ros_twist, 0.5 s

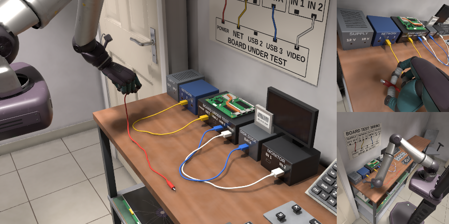R 461 272 73, 16 14 -98, 66 -75 0, 0, tips 20 35 106, 21 54 108, 7 45 62, -10 43 56, -22 42 51. Base. Camera 45 -872 637, 39 79 -47, 88 -47 -5

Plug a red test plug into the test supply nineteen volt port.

twist: {linear: {x: 0.078, y: -0.010, z: -0.029}, angular: {x: 0.01, y: 0.00, z: -0.73}}
gripper: {position: 0.000}
thumb: {thumb_x: 0.000, thumb_y: 0.000, thumb_z: 0.000}
index: {index_x: 0.000, index_y: 0.000, index_z: 0.000}
middle: {middle_x: 0.000, middle_y: 0.000, middle_z: 0.000}
ring: {ring_x: 0.000, ring_y: 0.000, ring_z: 0.000}
little: {little_x: 0.000, little_y: 0.000, little_z: 0.000}
cmd_vel: {linear: {x: 0.000, y: 0.000}, angular: {z: 0.000}}
